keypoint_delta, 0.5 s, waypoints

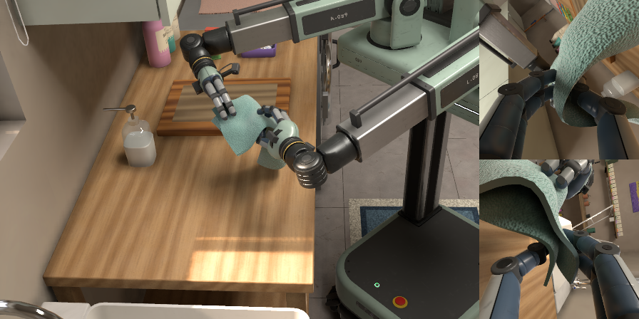R -103 843 1229, 37 29 -89, -12 -93 -35, 4, tips 0 -14 147, 12 8 148, -12 7 148. L -18 845 1204, -37 8 92, -54 79 -28, 3, tips 0 12 146, 12 -9 148, -12 -9 148. Camera 1051, -6 62 78, 100 9 0

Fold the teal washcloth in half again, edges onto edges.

R501507503499495499500504502t500513495i500490496m500490496 L500500500503497501498504498t500489495i500511496m500511496
